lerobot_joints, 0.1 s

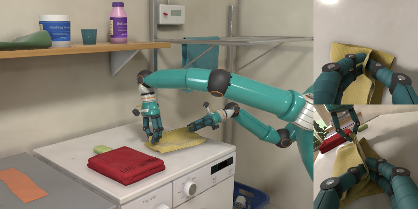R joints 74 -9 -25 87 39 -53 89, 505 316 887, 26 93 -24, 88 -33 -33, 0, tips 0 -6 146, 12 6 147, -12 7 148. L joints -40 136 54 50 -57 94 -12, 523 528 893, -17 0 -99, 98 -6 -17, 0, tips 0 7 147, 12 -6 148, -12 -6 148. Torso joints 332. Camera -362 1394 1317, 69 -69 -23, -71 -71 0
{"right_j1.pos": 74.2, "right_j2.pos": -9.1, "right_j3.pos": -25.0, "right_j4.pos": 86.5, "right_j5.pos": 39.2, "right_j6.pos": -53.3, "right_j7.pos": 89.0, "right_grip.pos": 0, "right_thumb_x.pos": 0.0, "right_thumb_y.pos": -6.1, "right_thumb_z.pos": 146.0, "right_index_x.pos": 11.5, "right_index_y.pos": 6.2, "right_index_z.pos": 147.3, "right_middle_x.pos": -11.5, "right_middle_y.pos": 6.7, "right_middle_z.pos": 147.5, "left_j1.pos": -39.9, "left_j2.pos": 136.5, "left_j3.pos": 54.0, "left_j4.pos": 49.8, "left_j5.pos": -57.4, "left_j6.pos": 94.5, "left_j7.pos": -11.6, "left_grip.pos": 0, "left_thumb_x.pos": 0.0, "left_thumb_y.pos": 7.4, "left_thumb_z.pos": 146.7, "left_index_x.pos": 11.5, "left_index_y.pos": -6.4, "left_index_z.pos": 148.0, "left_middle_x.pos": -11.5, "left_middle_y.pos": -5.9, "left_middle_z.pos": 148.1, "t1.pos": 332.1}

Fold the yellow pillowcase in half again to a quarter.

{"right_j1.pos": 74.5, "right_j2.pos": -9.0, "right_j3.pos": -24.8, "right_j4.pos": 86.2, "right_j5.pos": 39.5, "right_j6.pos": -53.2, "right_j7.pos": 88.9, "right_grip.pos": 0, "right_thumb_x.pos": 0.0, "right_thumb_y.pos": 7.9, "right_thumb_z.pos": 139.0, "right_index_x.pos": 11.5, "right_index_y.pos": -4.8, "right_index_z.pos": 142.3, "right_middle_x.pos": -11.5, "right_middle_y.pos": -5.3, "right_middle_z.pos": 142.5, "left_j1.pos": -40.2, "left_j2.pos": 136.9, "left_j3.pos": 54.0, "left_j4.pos": 49.1, "left_j5.pos": -57.2, "left_j6.pos": 94.5, "left_j7.pos": -11.8, "left_grip.pos": 0, "left_thumb_x.pos": 0.0, "left_thumb_y.pos": -8.4, "left_thumb_z.pos": 139.0, "left_index_x.pos": 11.5, "left_index_y.pos": 6.8, "left_index_z.pos": 142.1, "left_middle_x.pos": -11.5, "left_middle_y.pos": 8.0, "left_middle_z.pos": 141.2, "t1.pos": 332.0}
